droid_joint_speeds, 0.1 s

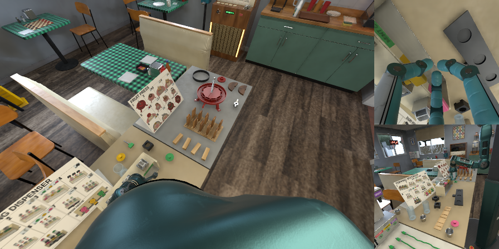R joints -40 -12 120 -36 -90 -120, 312 113 150, 0 0 -100, -90 44 0, 11, tips 0 -16 152, 9 5 153, -13 7 153. Torso joints 839. Base. Head -25 55. Camera 95 -31 923, 52 -24 -82, -42 -91 0

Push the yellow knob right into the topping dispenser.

[0.00, 0.00, 0.00, 0.00, 0.00, 0.00, 0.99, 0.000, 0.012, 0.000, -0.016, -0.009, 0.002, 0.012, -0.007, 0.000, 0.000, 0.000, 0.000, 0.00, 0.00, 0.00]
